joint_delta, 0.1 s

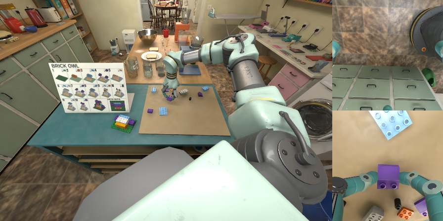R joints 102 48 -123 86 -102 80 -168, 536 -355 928, 0 0 -100, 100 -2 0, 91, tips 0 -23 146, 18 15 149, -98 57 126. L joints 105 80 -85 117 -128 134 -101, 359 428 1095, 0 0 -100, 0 -100 0, 142, tips 0 82 147, 71 -41 147, -71 -41 147. Torso joints 403. Base. Head -32 50. Camera 91 -40 1434, 54 -34 -77, -53 -85 0

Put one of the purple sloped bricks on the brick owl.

R501497501503497501515485t500509497i492489496m500499500 B500500500 E500500
